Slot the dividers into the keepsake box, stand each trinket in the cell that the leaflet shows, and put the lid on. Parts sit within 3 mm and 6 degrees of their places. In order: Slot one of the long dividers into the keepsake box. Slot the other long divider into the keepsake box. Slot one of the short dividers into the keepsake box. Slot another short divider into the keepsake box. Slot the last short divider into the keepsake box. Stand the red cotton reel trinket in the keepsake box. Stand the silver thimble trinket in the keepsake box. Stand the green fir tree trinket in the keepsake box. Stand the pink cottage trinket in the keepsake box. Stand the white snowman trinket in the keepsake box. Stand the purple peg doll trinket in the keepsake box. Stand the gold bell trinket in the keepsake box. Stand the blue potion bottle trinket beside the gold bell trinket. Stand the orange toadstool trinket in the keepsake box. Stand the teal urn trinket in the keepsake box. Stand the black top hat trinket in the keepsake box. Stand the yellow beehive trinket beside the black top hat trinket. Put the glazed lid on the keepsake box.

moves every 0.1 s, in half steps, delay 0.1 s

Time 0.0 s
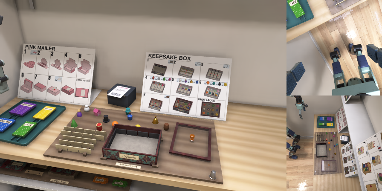C529 R394569387500600501593500464138e376488301

hold
B502498500
B509493500
B517487500
B526481500
B532475500
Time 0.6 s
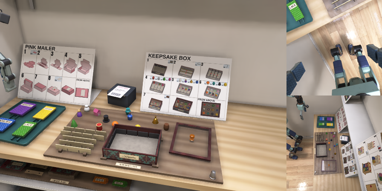C529 R399569390500600501593500464138e380488303

B538470500
B542468500
B545466501
B545465501
B544466500
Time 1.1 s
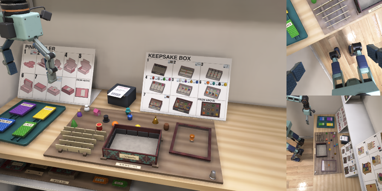C529 R422569404500600501593500464138e402488317

B541468500
B537472500
B530477500
B523482500
B516488500
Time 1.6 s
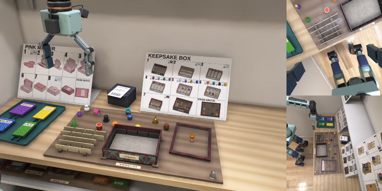C529 R444569418500600501593500464138e425488331

B507495500
hold
hold
hold
hold
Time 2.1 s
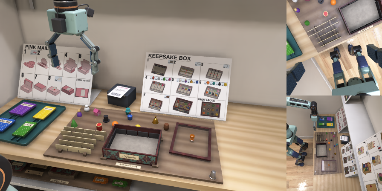C529 R447569419500600501593500464138e429488334

hold
R497516503500510500460
R495534509500522500460
R494548513500530500460
R493554515500536500460
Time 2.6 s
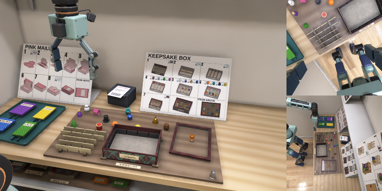C529 R446573421500600501589500454125e430488335

R493560515500538500460
R494560516500538500460
R494558516502538501460
R493556515503538500460
R493556515501538498460
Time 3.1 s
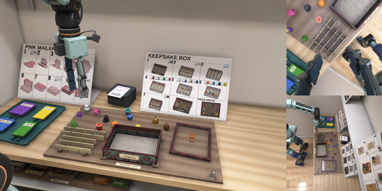C529 R445589425500600500567500426054e433490342

R492558516500538500467
R492560516500538500500
R494560516503538500500
R493558515503538500500
R493558515500538500500
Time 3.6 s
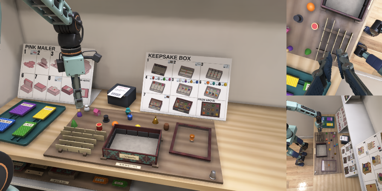C529 R443606429501600500536500407014e435493351

R494558516500538500500
R494560516502538501500
R493560515503538500500
R491558514501538498500
R493558512500536500500
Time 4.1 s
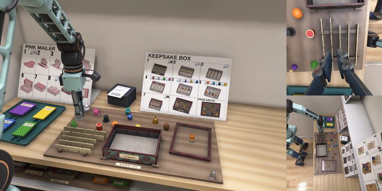C529 R441622433501600500501500400014e436498362

R495558512500532500500
R498554509502520501500
R499546504
R500528500
hold
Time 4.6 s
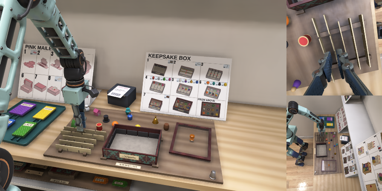C529 R440636435500600500482500402014e436504372

R500500500501500498500
hold
hold
R501508498
R500518497
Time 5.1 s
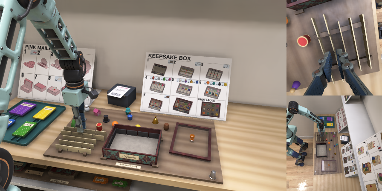C529 R440636435501600501482501402014e436504373

R498530499
R500536500
R500532500
R500522500
R498512499
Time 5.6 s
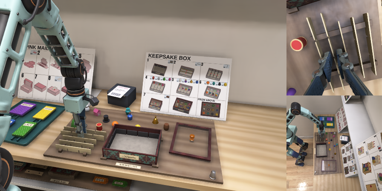C529 R440644435501600500482500402014e436507377

R500504500
hold
R500500500500500500486
hold
hold
hold
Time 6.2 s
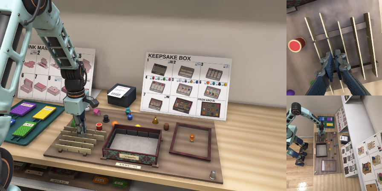C529 R440645435501600501482501402002e436508378

hold
hold
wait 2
R500484500
R500466500
R500440500500500500500e503474466
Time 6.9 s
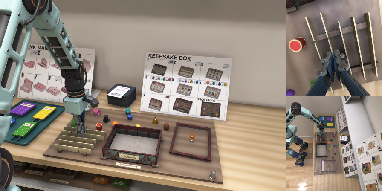C529 R440644435501600500482500402001e436508377

R506424499
R535432495
R567452491
R591478488
R601492485
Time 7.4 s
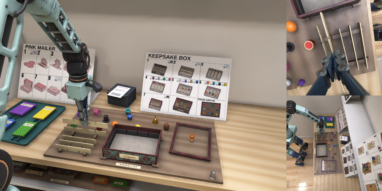C529 R447628433501600501482501402001e438501367

R604500485
R604500485
R604502485
R602504484
R599504484
